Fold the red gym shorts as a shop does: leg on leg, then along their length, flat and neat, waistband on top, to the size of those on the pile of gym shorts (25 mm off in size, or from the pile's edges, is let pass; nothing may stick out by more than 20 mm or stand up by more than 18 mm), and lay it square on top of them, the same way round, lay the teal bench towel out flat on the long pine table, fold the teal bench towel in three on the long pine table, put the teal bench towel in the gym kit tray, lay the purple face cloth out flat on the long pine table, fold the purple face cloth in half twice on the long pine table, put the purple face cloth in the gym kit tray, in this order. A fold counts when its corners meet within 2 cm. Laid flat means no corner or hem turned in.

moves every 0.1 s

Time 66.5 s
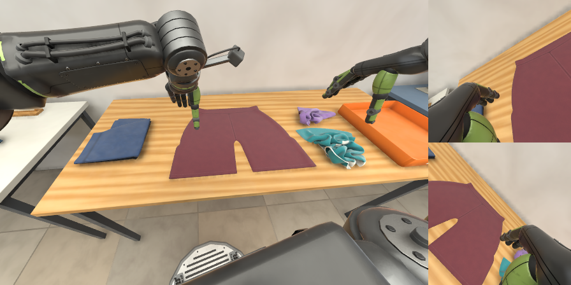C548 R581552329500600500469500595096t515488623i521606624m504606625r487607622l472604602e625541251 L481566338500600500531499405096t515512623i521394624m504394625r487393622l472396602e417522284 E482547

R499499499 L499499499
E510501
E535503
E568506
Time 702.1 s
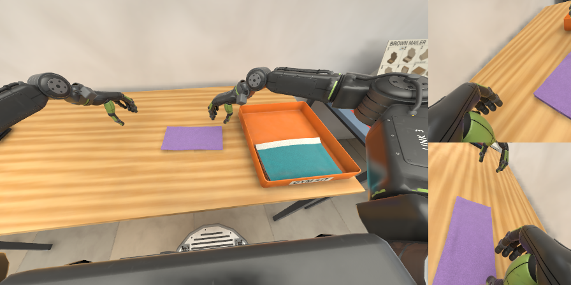C552 R501606361492600494408495540039t515522624i521575625m504577625r488577622l473578609e588546310 L409599360519598499465505406062t515491625i521415626m504415625r487414622l473416611e371551265 E495552

R497509497500487500500t500498500i500499500m500497500r500497500l500498500 L487499498499503498500
R497510496500487500500m500497500e490510505 L488498498499504498500
R498511496500488499500t500501500m500501500r500498500l500498500e490509505 L489498498500503498500l500501500
R498511497500488499500t500506499i500496499m500499500 L490499498500503499500
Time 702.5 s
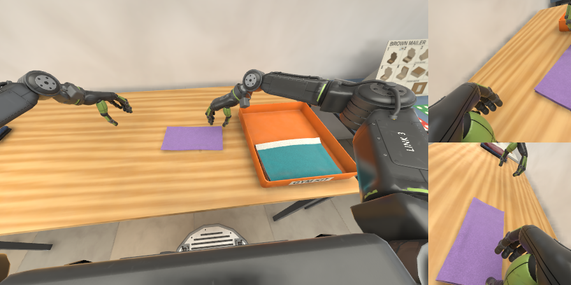C552 R500611360494600492402496521040t515520624i521574625m504575625r488575622l472576609e584551312 L404599359522598497461506408062t515491625i521415626m504415625r487414622l474416611e371552264 E495552

R498511497500489500500t500502500i500498500r500498500l500498500 L490500498499503499500l499496499
R498509497500490500500t500506499i500496499m500497499 L491498499499503498500
R499509497500491500500t500499500i500501500m500499500r500498500 L492498499
R498509497500492500500t500505500i500498500m500499500 L493498498499502499500
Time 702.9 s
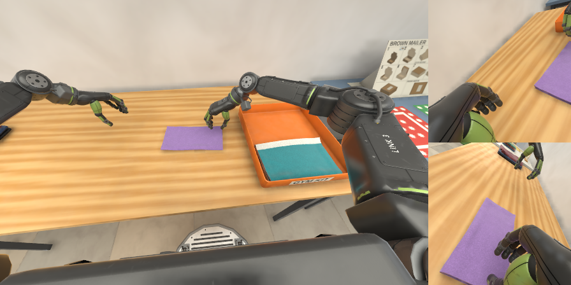C552 R499616359496600491400496506032t515525624i521570625m504573625r488573622l472575609e580556313 L400599359524597495458506410062t515491625i521415626m504415625r487414622l473414610e372553265 E495552

R499506498500494500500t500499501i500501501m500501501 L495498498l500500499
Rt500504500i500498500m500499500 L498499499
Rt500496500i500501500m500498500 Ll499497499
Rt500497500m500498500
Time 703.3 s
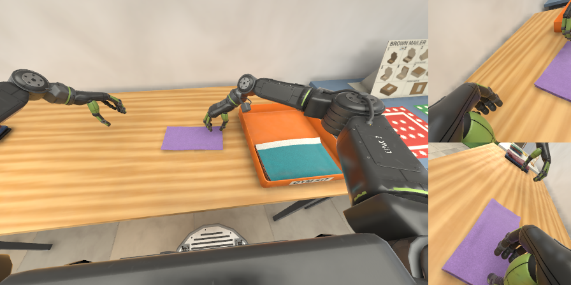C552 R498617358496600491400496500031t515526624i521570625m504573625r488572622l472575609e578558314 L398599359524597494456505410062t515491625i521415626m504415625r487414622l474417611e372553265 E495552

hold
hold
Ll501500500
R502499500
L502498500
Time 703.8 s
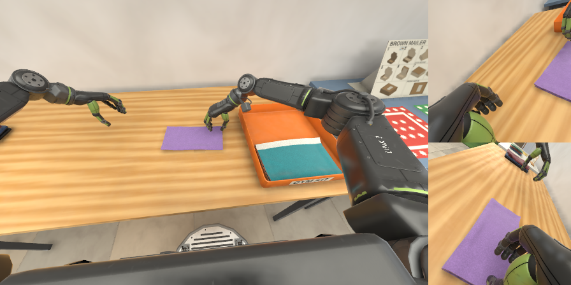C552 R498617359496600491400496500034t515523624i521571625m504572625r488572622l472575609e578558314 L398599359524597494457505410062t515491625i521415626m504415625r487414622l474415610e372553266 E495552

Ll499499499
hold
hold
R500502498 Ll499495498
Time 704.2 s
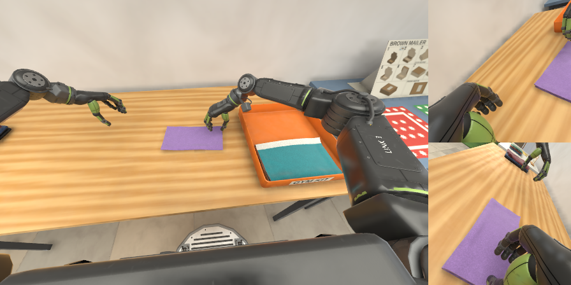C552 R498617359496600491400496500034t515523624i521571625m504572625r488572622l472575609e578558314 L398599359524597494457505410062t515491625i521415626m504415625r487414622l474418611e372553266 E495552

R499506498
R499509497 L501499499
R499509497
R499509498
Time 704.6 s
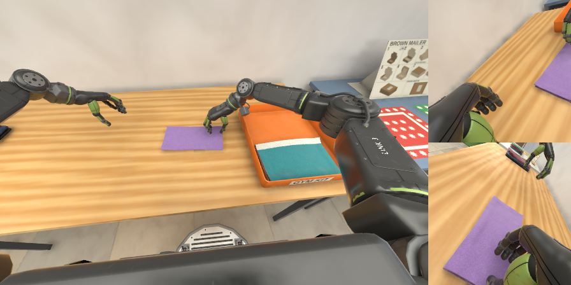C552 R498621358496600491400496500034t515523624i521571625m504572625r488572622l472575609e578560314 L398599359524597494457505410062t515491625i521415626m504415625r487414622l473416610e372553266 E495552

R499509498
R500509498
R501509498e497502501
R501507499
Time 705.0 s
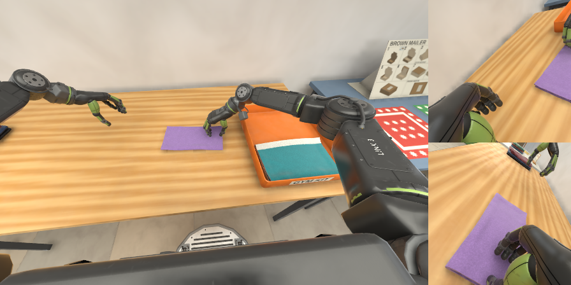C552 R497626357496599491400496500034t515523624i521571625m504572625r488572622l472575609e577562314 L398599359524597494457505410062t515491625i521415626m504415625r487414622l473416610e372553266 E495552

R500505500501500500500
R501506499
R501505499
R501503499
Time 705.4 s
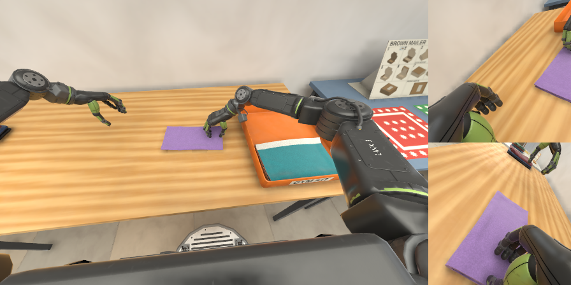C552 R497628358496600491400496500034t515523624i521571625m504571625r488572622l472575609e577563314 L398599359524597494457505410062t515491625i521415626m504415625r487414622l473416610e372553266 E495552

R501503499
hold
hold
Rr500496500l500495500
Rt500505500i500497500m500499500r500495500l500494500
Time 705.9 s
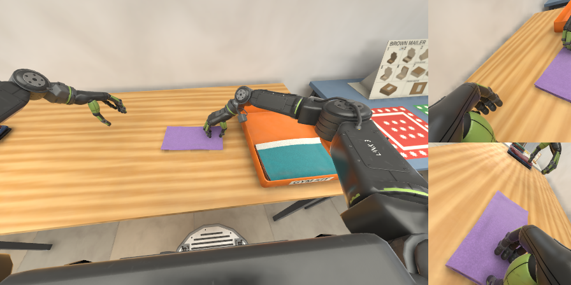C552 R497628358496600492400496500034t515522624i521571625m504571625r488570622l472572609e576563314 L398599359524597494457505410062t515491625i521415626m504415625r487414622l473416610e372553266 E495552

Rt500511498i500495499m500497499
Rt501515497i499493499m500496499r500497500
Rt501514496i499493498m500495499r500497500l500498500
R501502498t501509498r500497500l500497500
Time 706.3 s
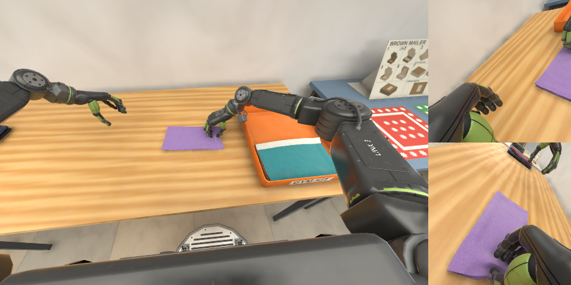C552 R497628358496600492400496500016t516536621i520565624m504567624r488566622l472568609e576563314 L398599359524597494457505410062t515491625i521415626m504415625r487414622l473416610e372553266 E495552

Ri500495499m500496500r500497500
R501501498l500498500
Rt500506499i500495500m500496500r500498500l500498500
Ri500495499r500498500l500497500
R501502499t500508498i500494499m500496499r500497500
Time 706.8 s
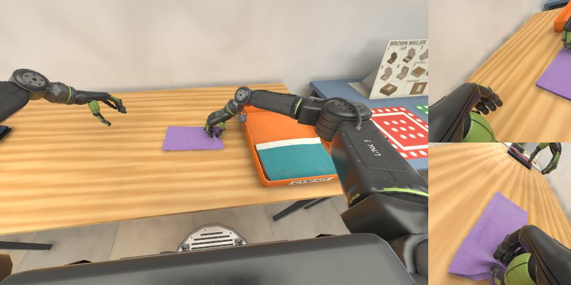C552 R497628358496600492400496500010t517539621i521563624m504565625r488563622l472565609e576563314 L398599359524597494457505410062t515491625i521415626m504415625r487414622l473416610e372553266 E495552

Ri500494498m500495499r500497500l500497500
Rt500503499i500496499r500497500
Rl500498500
R501501498t500503499i500496500r500498500
Rt500506498i500495499m500497499l500499500
Rt500508497i500493498m500496499l500499500
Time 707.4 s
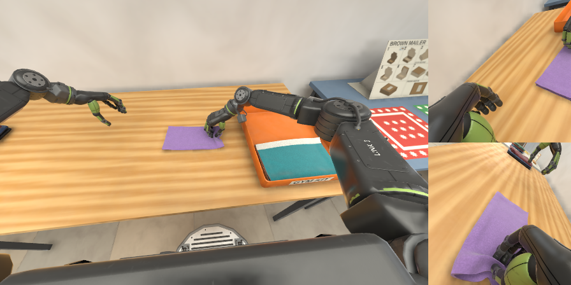C552 R496628358496600492400496500004t516541621i521559624m504561624r488559622l472560609e576563314 L398599359524597494457505410062t515491625i521415626m504415625r487414622l473416610e372553266 E495552

Rt500509497r500498500l500498500
Ri500493498
R501502499t501509497m500496499
Rt501510496
Ri499493498m500496499r500499500l500499500
Ri499492498
R501502498m501496499r500499500
Rt501511496m501495499r500498500
Rl500499500
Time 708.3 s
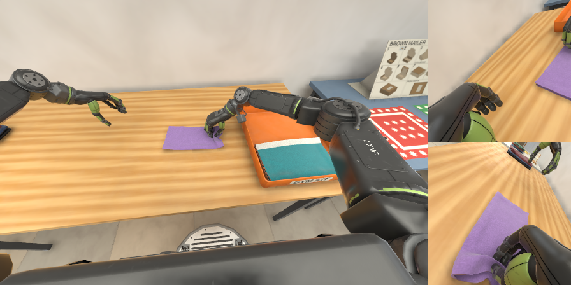C552 R496628358496600492400496500003t516541622i520558625m504559624r488556622l472558609e576563314 L398599359524597494457505410062t515491625i521415626m504415625r487414622l473416610e372553266 E495552

Rt501512496i500492497
hold
hold
Rt501513495i500491497m500495498r500498499l501499500
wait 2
R501498498
R500493498
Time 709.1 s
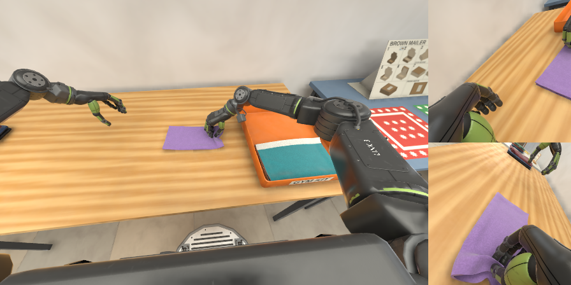C552 R496628358496600492400496500003t517541622i521559625m504559625r488555622l473556609e576563314 L398599359524597494457505410062t515491625i521415626m504415625r487414622l473416610e372553266 E495552

R499489499
R498486499
R497484499
R497484499
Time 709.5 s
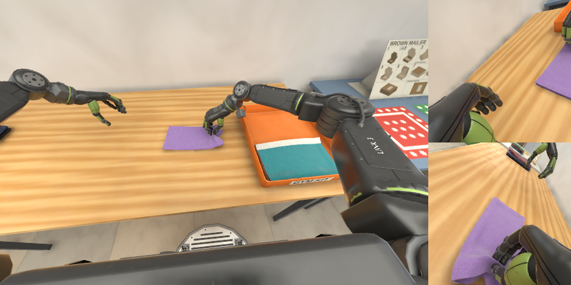C552 R495622357496600492400496500003t517541622i521559625m504559625r488554621l473556609e576560315 L398599359524597494457505410062t515491625i521415626m504415625r487414622l473416610e372553266 E495552

R495484499500500501500
R494484499
R494485499
R494486499500500501500e495491502
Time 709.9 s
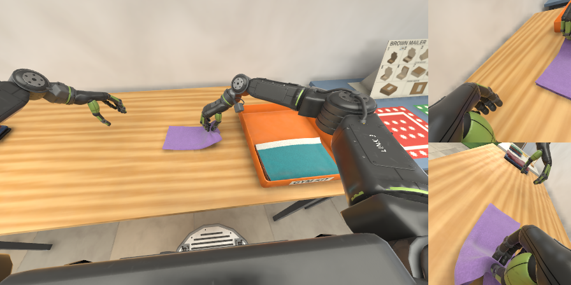C552 R492616357496600491400496500003t517541622i521559625m504559625r488554621l473556609e575558315 L398599359524597494457505410062t515491625i521415626m504415625r487414622l473416610e372553266 E495552

R494488499
R495490499
hold
R500497499
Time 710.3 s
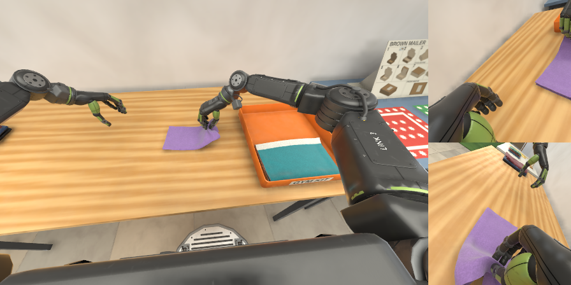C552 R490613357495600491400495500003t517541622i521559625m504559625r488554621l473556609e574556316 L398600359524597494457505410062t515491625i521415626m504415625r487414622l473416610e372553266 E495552

hold
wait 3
R499496499
R496492499
R494490499
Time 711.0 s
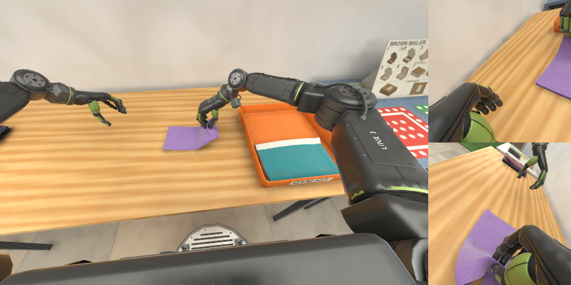C552 R488612357495600491400495500003t517541622i521559625m504559625r488554621l473556609e573555316 L398600359524597494457505410062t515491625i521415626m504415625r487414622l473416610e372553266 E495552

R494490499
R493490499
R492490500
R491491500
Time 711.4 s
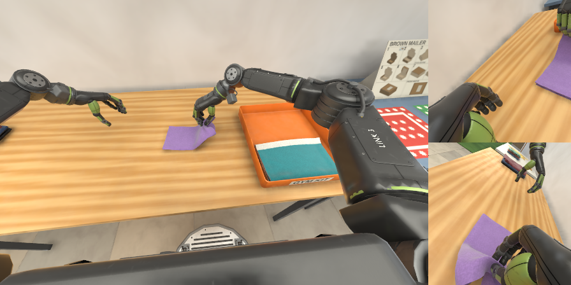C552 R485608358495600491400495500003t517541622i521559625m504559625r488554621l473556609e570553317 L398600359524597494457505410062t515491625i521415626m504415625r487414622l473416610e372553266 E495552

R490492499
R488492498
R487493499500500499500
R486493500500500498500
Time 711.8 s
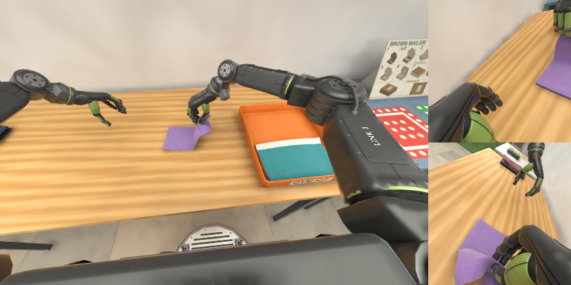C552 R479605358496600491400496500003t517541622i521559625m504559625r488554621l473556609e566552318 L398600359524597494457505410062t515491625i521415626m504415625r487414622l473416610e372553266 E495552

R485494499500500498500
R484496499500500498500
R485498499500500498500e479495502
R485500499500500498500
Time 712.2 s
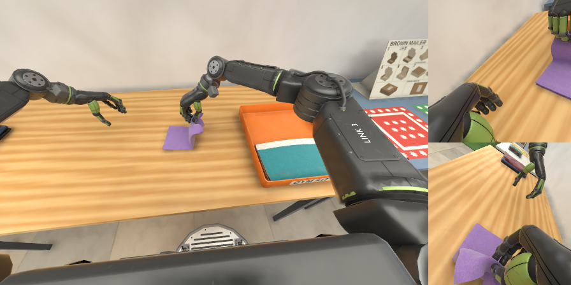C552 R473604358500600491400500500003t517541622i521559625m504559625r488554621l473556609e558549318 L398599359524597494457505410062t515491625i521415626m504415625r487414622l473416610e372553266 E495552

R486503499501500497500l500499500
R486505499501500497500
R487507499500500497500
R488507499500500497500
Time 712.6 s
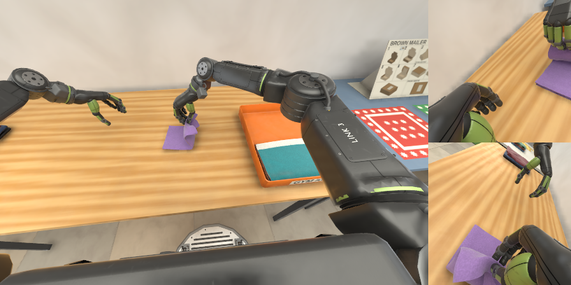C552 R466606357504599491400504500003t517541622i521558625m504559625r488554621l473556609e550549319 L398599359524597494457505410062t515491625i521415626m504415625r487414622l473416610e372553266 E495552

R490507499
R491508499501500498500
R492508499
R493508499500500499500
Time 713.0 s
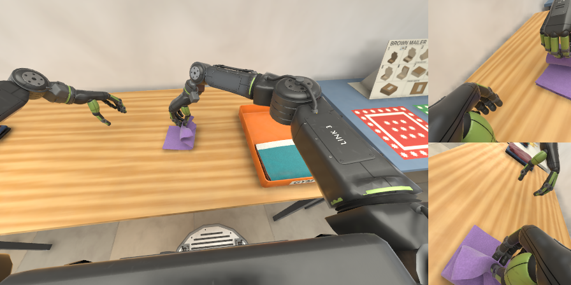C552 R462610357507599491400507500003t517541622i521558625m504559625r488554621l473555609e543551318 L398599359524597494457505410062t515491625i521415626m504415625r487414622l473416610e372553266 E495552

R495508500500500499500
R496508499500500499500
R497507499500500499500
hold
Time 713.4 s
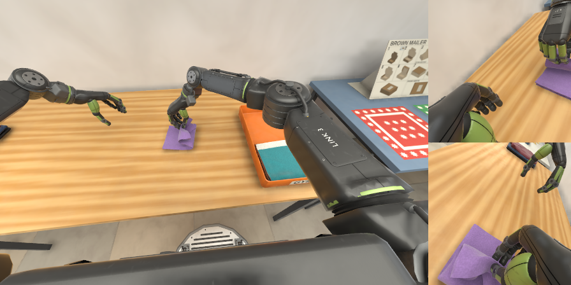C552 R460614358508599491400508500003t517541622i521558625m504559625r488554621l473555609e539554318 L398599359524597494457505410062t515491625i521415626m504415625r487414622l473416610e372553266 E495552

R500500498
hold
hold
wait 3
R499502499500500501500
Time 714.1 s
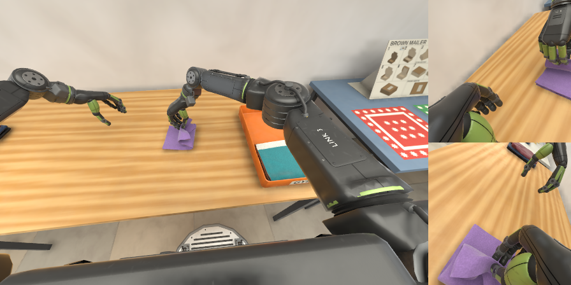C552 R460614358508599491400508500003t517541622i521558625m504559625r488554621l473555609e539554318 L398599359524597494457505410062t515491625i521415626m504415625r487414622l473416610e372553266 E495552

R496507499500500502500
R494510499500500503500
R495511499501500504500
R496510499501500505500
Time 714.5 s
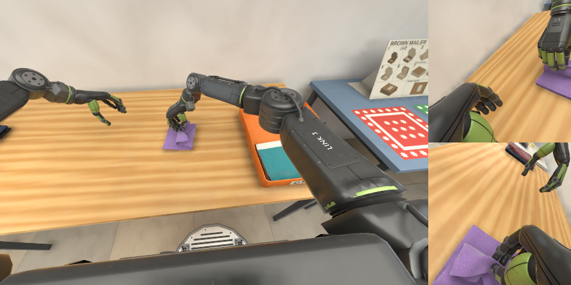C552 R457619358504600491400504500003t517541622i521558625m504559625r488554621l473555609e538558317 L398599359524597494457505410062t515491625i521415626m504415625r487414622l473416610e372553266 E495552

R497510499500500505500
R498509499500500505500
R499507498500500504500
R501503499
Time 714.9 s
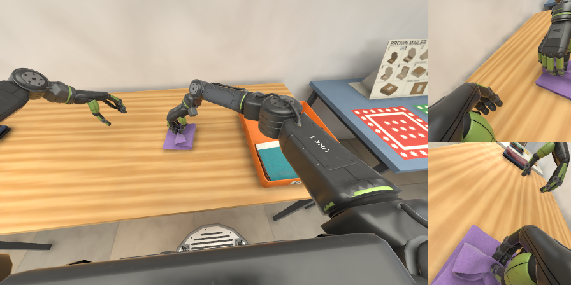C552 R456622358497600491400497500003t517541622i521559625m504559625r488554621l473555609e538562317 L398599359524597494457505410062t515491625i521415626m504415625r487414622l473416610e372553266 E495552

R501501499500500501500
hold
Rm500495498
hold
R501499499500500501500
hold
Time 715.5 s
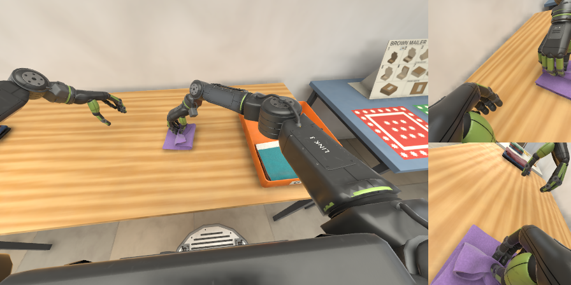C552 R455623358496600491400496500003t517541622i521559625m504559625r488554621l473555609e539563317 L398599359524597494457505410062t515491625i521415626m504415625r487414622l473416610e372553266 E495552

R500498498500500502500t500511496i499492497
R499498498500500503500t500510497m500496499
R499498499t500506498i500494498m500497499r500501500l500502500
R499498499501500502500t499497501i500499500m500500499r500505500l500506501
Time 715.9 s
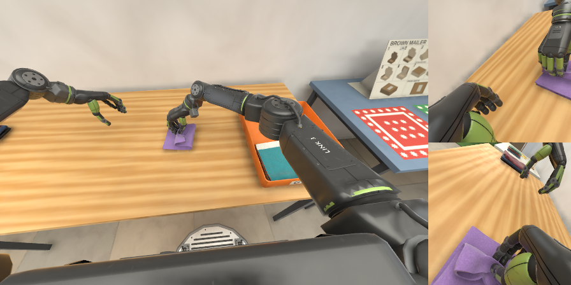C552 R455622358494599491400493500003t516541623i521559625m504559625r488554621l473556609e539564317 L398599359524597494457505410062t515491625i521415626m504415625r487414622l473416610e372553266 E495552

R499498498501500503500t499492502i500502500m500502500r500507500l500507500
R499498499500500503500t498488502i500505500m500505500r500509500l500508500
R499498499500500503500t499489501i500506500l500506500
R498498498500500503500t499489500i500506500m500505500r500506500l500506500
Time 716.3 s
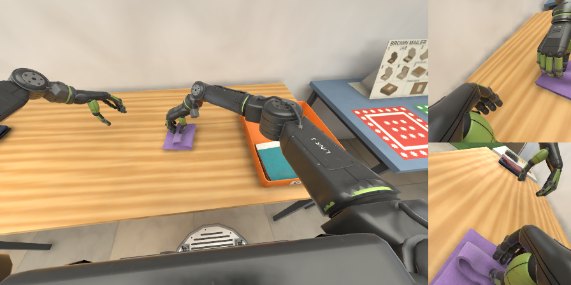C552 R454622358489599491401489500017t515531624i521563625m504563625r488563621l473565609e540565317 L398599359524597494457505410062t515491625i521415626m504415625r487414622l473416610e372553266 E495552

R498498498500500503500t500490500m500504500l500505500
R498497499500500504500t500489500i500505500m500505500r500506500l500506500
R498497499500500504500m500504500
R498497499500500503500t500493500i500504500m500504500r500504500l500504500
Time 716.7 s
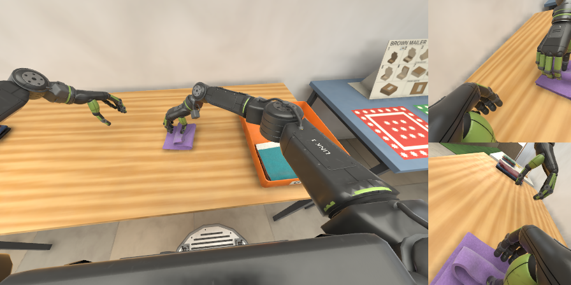C552 R452621357484598491401484500033t515520624i521568625m504568625r488569621l473571609e541566317 L398599359524597494457505410062t515491625i521415626m504415625r487414622l473416610e372553266 E495552

R497496499500500502500
R496495499500500502500i500502500m500502500r500502500l500502500
R495494498500500502500t500501500
R495493498500500502500t500504500
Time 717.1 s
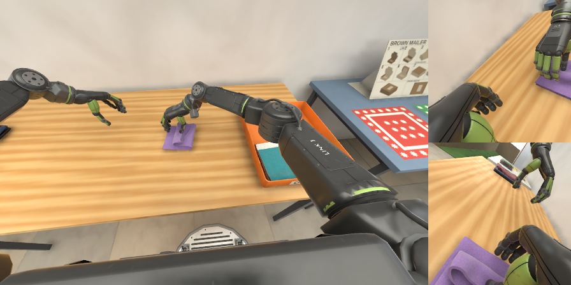C552 R450620357482598491402481500040t515517624i521571625m504571625r488572621l473574609e540566316 L398599359524597494457505410062t515491625i521415626m504415625r487414622l473416610e372553266 E495552

R496492499500500502500t500505500
R498491499t500505500r500499500
R500490499501500501500t500504500i500498500m500499500r500494500l500494500
R501489499t500502500i500499500r500499500l500499500
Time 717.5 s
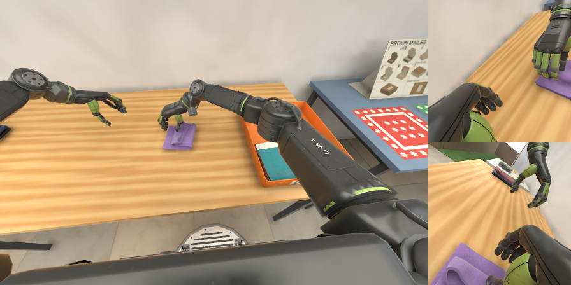C552 R448617357480598491402480500034t515522624i521571625m504571625r488571621l473573609e540565317 L398599359524597494457505410062t515491625i521415626m504415625r487414622l473416610e372553266 E495552

R501489499t500503500i500499500r500498500l500499500
R501489499t500499500i500501500r500502500l500502500
R501490499t500504500i500499500m500499500
R501491498t500499500i500500501
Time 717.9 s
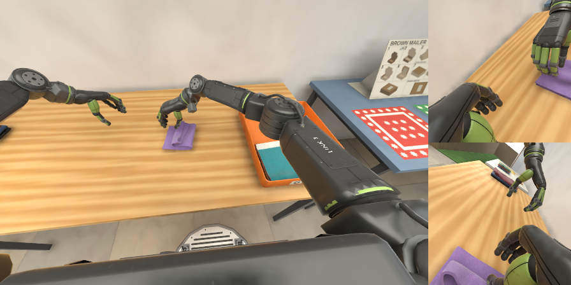C552 R448613358480598492402479500032t515524624i521570625m504570625r488570621l473572609e540563317 L398599359524597494457505410062t515491625i521415626m504415625r487414622l473416610e372553266 E495552

R501494498i500499500
R501496499t500499500
hold
hold
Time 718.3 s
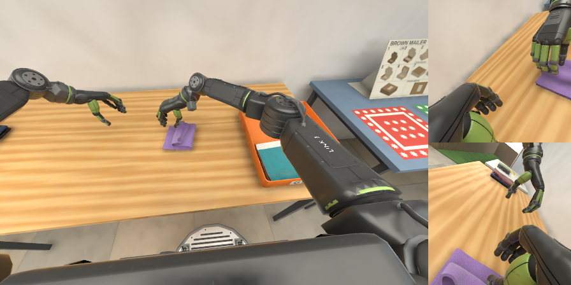C552 R448611358480598492402479500031t515524624i521569625m504570625r488571621l473572609e540563317 L398599359524597494457505410062t515491625i521415626m504415625r487414622l473416610e372553266 E495552

hold
hold
hold
R501499498
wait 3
R508498498500500501500t500502500r500499500l500499500
R515499498t500507499i500497500m500499500r500497500l500497500
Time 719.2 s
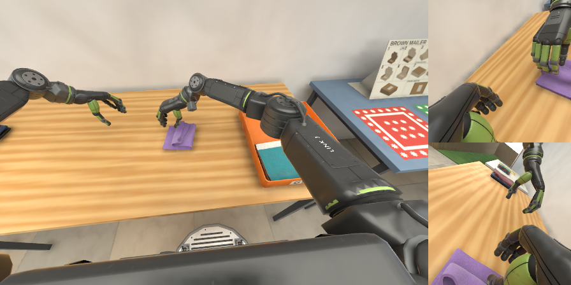C552 R449611357479597492402479500030t515524624i521569625m504570625r488570621l473572609e542563317 L398599359524597494457505410062t515491625i521415626m504415625r487414622l473416610e372553266 E495552

R520499498500501502500t500503500i500499500
R520499497t501508498i500496499m500497499r500496500l500496500
R521499498499500502500t500500501i500499500m500499500l500498500
R521499498500499502500t500506499i500497500m500499500r500496500l500497500e519502499
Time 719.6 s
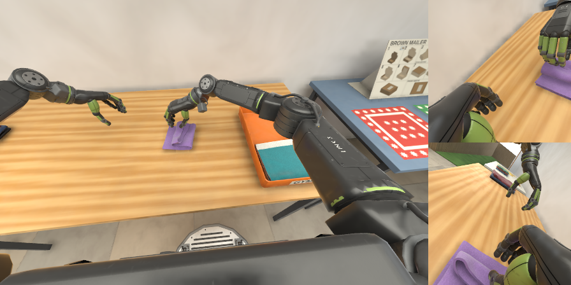C552 R457611357477597491403477500021t516531623i521566625m504567624r488566621l472568609e552564318 L398599359524597494457505410062t515491625i521415626m504415625r487414622l473416610e372553266 E495552

R521500498500500502500t499499501i500498501m500497501e519503499
R521500498500500503500t500502501i500497501m500496501r500496500l500496500e520504498
R522504498500500503500t500500501i500496500m500496500r500498500e520507497
R523505498500500504500t500501500i500498500m500499500r500497500l500496500e521508496
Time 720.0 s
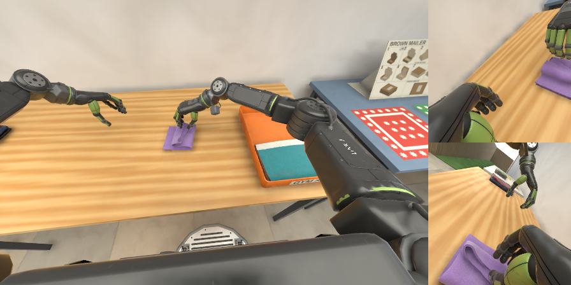C552 R465613357473596492404473500017t515532625i521563626m504564626r488562621l472565609e561566317 L398600359524597494457505410062t515491625i521415626m504415625r487414622l473416610e372553266 E495552

R521508498500500504500t501509498i500494499m500497499
R517510499500500504500t500502500i500499500m500499500r500497500l500498500
R509512499t500506498i500497499m500498499
R503513499500500502500t499499501i500499500m500496500l500499500
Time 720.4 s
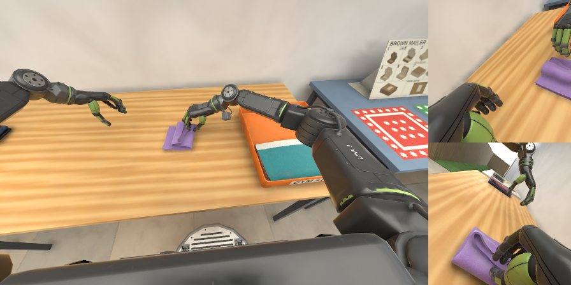C552 R472617357468594492405468500010t516536624i521560625m504562625r488559621l472562609e567571315 L398599359524597494457505410062t515491625i521415626m504415625r487414622l473416610e372553266 E495552

R499513499t500503499i500498499m500499499l500499500
R498513499500500501500t501508497i500495498m500498499
R497510499t500501500i500501500m500500501
R496508500500500501500t500504499i500498500m500498500
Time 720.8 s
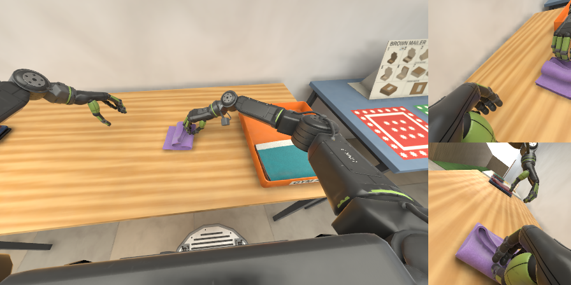C552 R471623357466594492406466500001t516542622i521556624m504560624r488559621l472561609e566575314 L398599359524597494457505410062t515491625i521415626m504415625r487414622l473416610e372553266 E495552

R493505499t501508497i500496499m500497499r500496500l500496500
R491504499t499495502i500500501m500498500r500500501l501500500
R492503499t500497502i500503501m500500501r500497500l500497500
R495503499t500500501i500501500m500500501r500498500l500498500
